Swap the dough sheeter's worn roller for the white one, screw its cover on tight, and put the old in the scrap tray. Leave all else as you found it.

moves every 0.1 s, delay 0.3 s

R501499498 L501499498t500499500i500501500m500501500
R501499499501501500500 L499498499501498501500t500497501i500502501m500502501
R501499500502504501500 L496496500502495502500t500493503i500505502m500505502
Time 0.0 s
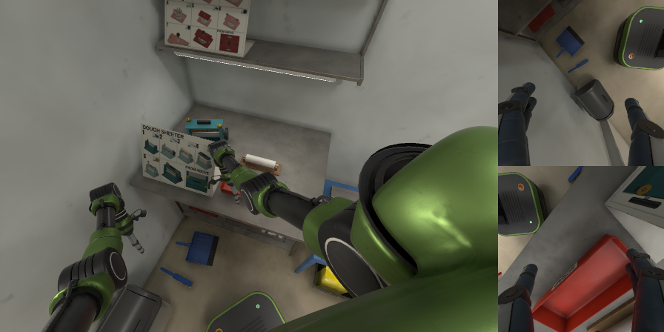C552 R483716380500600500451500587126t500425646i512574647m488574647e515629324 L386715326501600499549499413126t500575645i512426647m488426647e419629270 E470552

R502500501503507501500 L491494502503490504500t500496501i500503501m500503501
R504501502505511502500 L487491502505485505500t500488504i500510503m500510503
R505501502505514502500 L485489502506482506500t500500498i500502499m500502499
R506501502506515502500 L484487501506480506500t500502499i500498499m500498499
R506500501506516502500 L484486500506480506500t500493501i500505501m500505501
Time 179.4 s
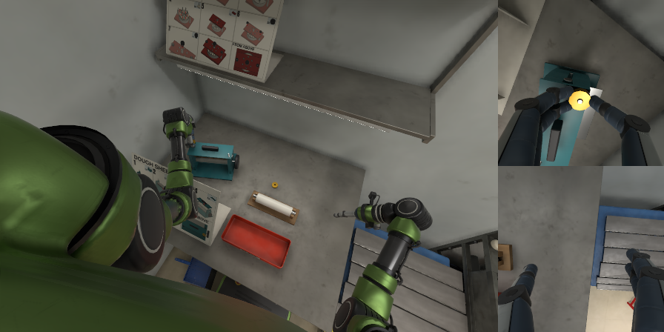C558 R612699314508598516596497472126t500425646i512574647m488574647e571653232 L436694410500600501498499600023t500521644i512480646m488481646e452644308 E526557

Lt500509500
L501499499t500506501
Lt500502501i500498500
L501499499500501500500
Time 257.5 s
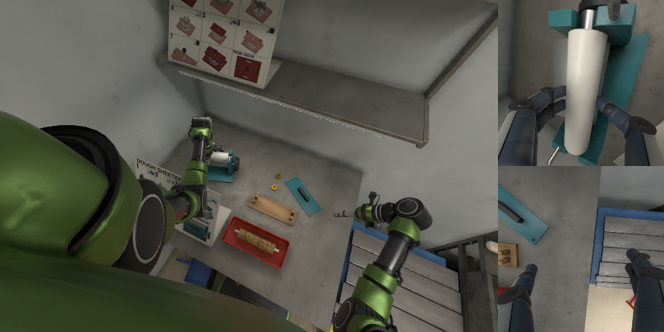C557 R612699314508598516596497472126t500425646i512574647m488574647e571653232 L458710401505594535489535407037t500527644i512473646m488473646e460643311 E526557

hold
L500500498
hold
hold
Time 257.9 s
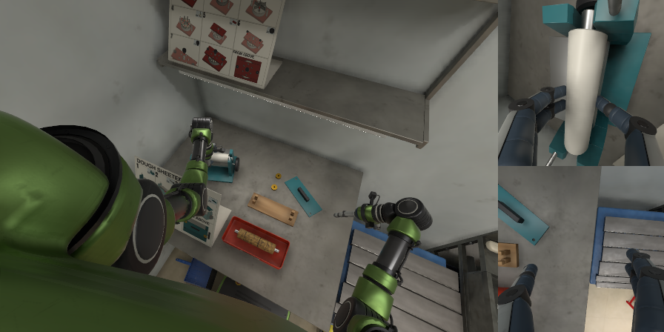C557 R612699314508598516596497472126t500425646i512574647m488574647e571653232 L458712402505594535489535407037t500527644i512473646m488473646e459643311 E526557

L500500499
hold
hold
L500501499
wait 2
Lt500473491i500523492m500524492
Lt500491498i500508498m500508498
Lt500501500i500499500m500499500
Lt500502500i500498500m500498500
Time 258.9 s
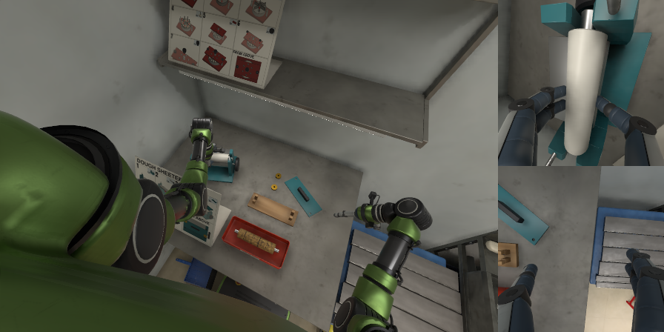C557 R612699314508598516596497472126t500425646i512574647m488574647e571653233 L458712402505593535489535407037t500527644i512473646m488473646e459643312 E526557

Lt500502500i500497500m500497500
L500501499t500503500i500496500m500496500
Lt500507500i500493500m500493500
hold
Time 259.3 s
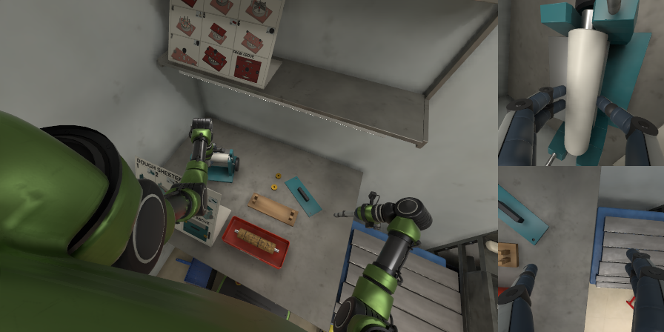C557 R612699314508598516596497472126t500425646i512574647m488574647e571653233 L458712402505594535489535407042t500530645i512471646m488471646e459643312 E526557

hold
Lt500501501
hold
hold
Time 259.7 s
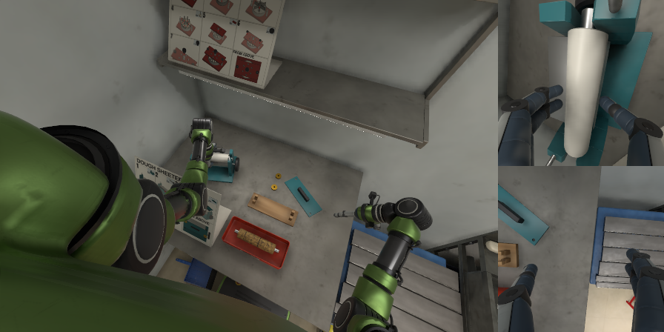C557 R612699314508598516596497472126t500425646i512574647m488574647e571653232 L458713402505594535489535407055t500537645i512464646m488464646e459643312 E526557

L500496499501500500500t500501500i500499500m500499500
L500492499502500500500
L500486498504500500500
L500482498506500499500
L501479497508500499500
L502476497509500499500
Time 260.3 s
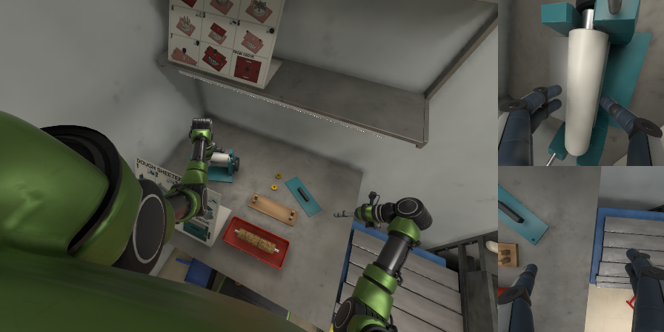C557 R612699314508598516596497472126t500425646i512574647m488574647e571653232 L458712402505593536489536407057t500538646i512464646m488464646e459644310 E526557

L505470494511499499500
L509465492513497499500
L516463486513495499500
L523465483512493499500t500499500i500501500m500501500
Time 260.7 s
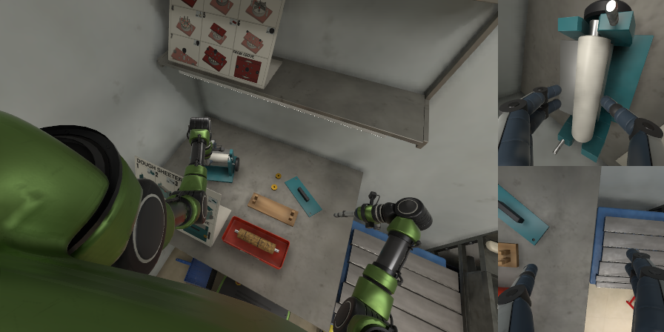C557 R612699314508598516596497472126t500425646i512574647m488574647e571653232 L459705401506590543489543411057t500538645i512464646m488464646e459646305 E526557

L529470480509492498500
L533475479506491497500
L535482480502489495500
L536489481498488493500
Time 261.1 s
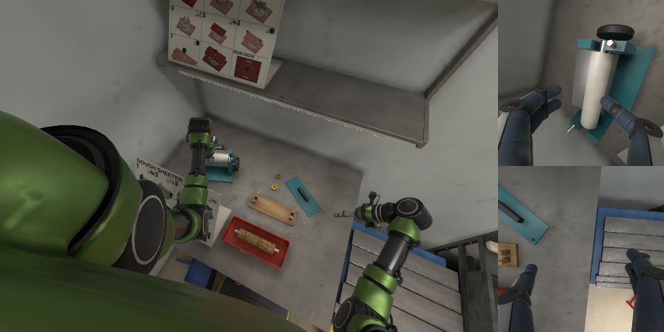C557 R612699314508598516596497472126t500425646i512574647m488574647e571653232 L464692397503582557495557418057t500538645i512464646m488464646e461651292 E526557

L536497484495487490500t500499500i500501500m500501500
L536502485493487488500
L536505486491487486500t500496500i500503500m500503500
L537506486491487485500t500499500i500500501m500501500
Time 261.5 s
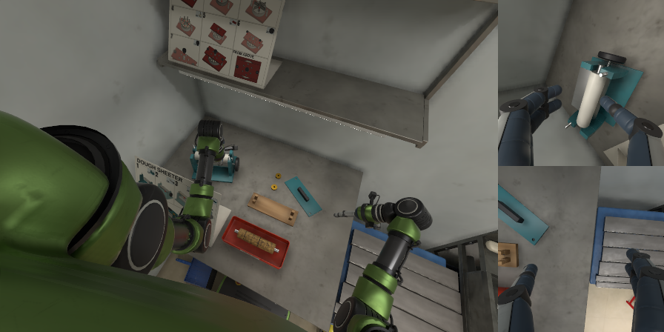C557 R612699314508598516596497472126t500425646i512574647m488574647e571653233 L476686391500581559509559420056t500537646i512464646m488464646e463652288 E526557

L537506486490487485500t500496500i500503500m500503500
L538506486490487485500t500500499i500501500m500501500
L538506486490487486500t500501500
L538507486490486486500t500501500
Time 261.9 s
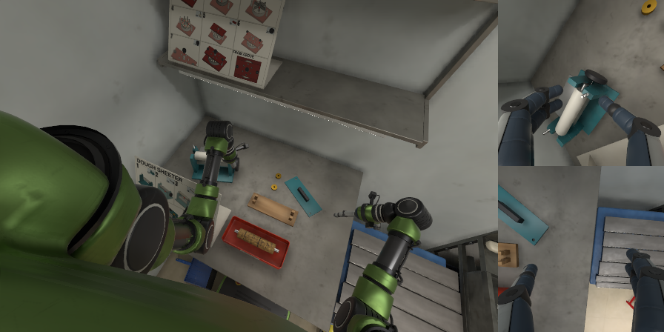C557 R612699314508598516596497472126t500425646i512574647m488574647e571653233 L487688387504585552528549418052t500535646i512466647m488466647e465652289 E526557

L537507486491486486500
L537507486491486487500i500501500
L537509486492485489500t500496500i500503500m500503500
L538510486492483491500t500499500i500501500m500501500
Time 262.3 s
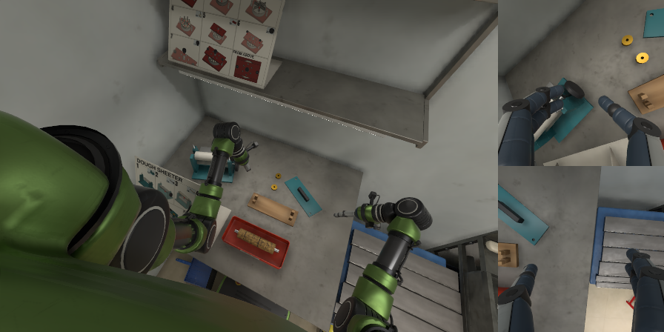C557 R612699314508598516596497472126t500425646i512574647m488574647e571653232 L502691381511590542550531419051t500535645i512467647m488467647e466652289 E526557

L538512487492482493500t500496499i500503499m500503499
L538512487492481495500t500499500i500501500m500501500
L538513488492481497500t500500501
L538514487493480497500t500500501
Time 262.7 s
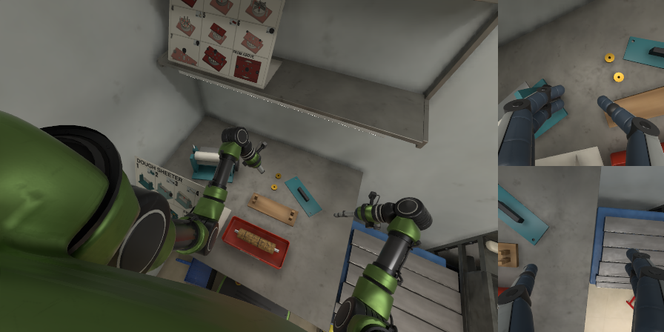C557 R612699314508598516596497472126t500425646i512574647m488574647e571653233 L514694377515592535568516428047t500533645i512468647m488468647e468652288 E526557

L538514488493480498500
L537513487493480497500
L537513488492480498500i500501500m500501500
L538513488492480497500t500498500
